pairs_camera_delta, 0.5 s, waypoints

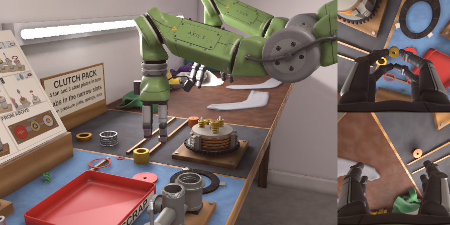R 148 -109 1193, 1 96 29, -81 18 -56, 126, tips 18 -74 147, 18 74 146, -18 74 146, -18 -74 147. L -31 55 846, 1 96 29, -2 29 -96, 18, tips 18 17 146, 18 -17 146, -18 -7 143, -18 6 142. Base. Camera 391, -1 -96 -29

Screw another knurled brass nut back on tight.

R: position x=+0 y=+0 z=+0 thumb thumb_x=+0 thumb_y=+0 thumb_z=+0 index index_x=+0 index_y=+0 index_z=+0 middle middle_x=+0 middle_y=-1 middle_z=+1 ring ring_x=+0 ring_y=+0 ring_z=+0 | L: position x=+18 y=-35 z=+6 rotation rx=-0.2 ry=-19.6 rz=-6.3 grip=-15 thumb thumb_x=+0 thumb_y=-9 thumb_z=-3 index index_x=+0 index_y=+14 index_z=-5 middle middle_x=+0 middle_y=+3 middle_z=-1 ring ring_x=+0 ring_y=-3 ring_z=-1 | base forward=+0 left=+0 turn_left=+0.0
